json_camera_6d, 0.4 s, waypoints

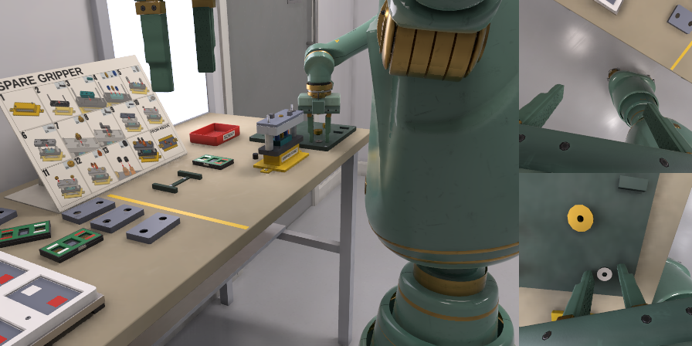R 166 -98 1334, 4 93 35, 98 2 -19, 33. L -80 -113 526, 4 93 35, 26 -35 90, 110. Base. Camera 400, -4 -93 -35
{"right": {"position": [0.166, -0.098, 1.334], "rotation": [0.184, -0.355, 0.916, 0.982, 0.025, -0.187], "gripper": 0.033}, "left": {"position": [-0.080, -0.113, 0.526], "rotation": [-0.965, -0.055, 0.258, 0.260, -0.352, 0.899], "gripper": 0.110}, "base": [0.000, 0.000, 0.000]}

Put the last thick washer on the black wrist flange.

{"right": {"position": [0.166, -0.098, 1.334], "rotation": [0.184, -0.355, 0.916, 0.982, 0.026, -0.187], "gripper": 0.011}, "left": {"position": [-0.080, -0.113, 0.526], "rotation": [-0.965, -0.055, 0.258, 0.260, -0.352, 0.899], "gripper": 0.110}, "base": [0.000, 0.000, 0.001]}
